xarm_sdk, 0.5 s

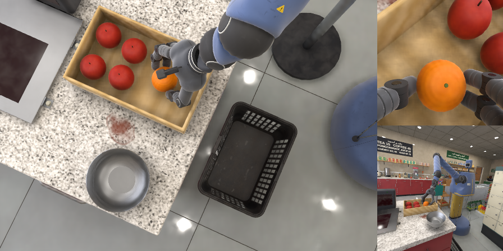R 370 -933 45, 16 -39 -91, -74 -66 15, 54, tips 0 -39 176, 15 38 178, -15 36 178. Camera 558 -786 965, -11 -5 -99, -41 91 0
arm.set_servo_cartesian([369.7, -933.5, 44.6, 170.6, -23.4, -44.7])
arm.set_gripper_position(299)
arm.move_thumb(0.0, -38.8, 176.5)
arm.move_index(15.2, 38.3, 178.2)
arm.move_middle(-15.2, 36.3, 177.7)

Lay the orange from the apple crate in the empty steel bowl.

arm.set_servo_cartesian([374.5, -934.8, 68.6, 170.6, -23.4, -44.6])
arm.set_gripper_position(213)
arm.move_thumb(0.0, -24.6, 173.5)
arm.move_index(15.2, 25.4, 176.2)
arm.move_middle(-15.2, 25.1, 175.7)
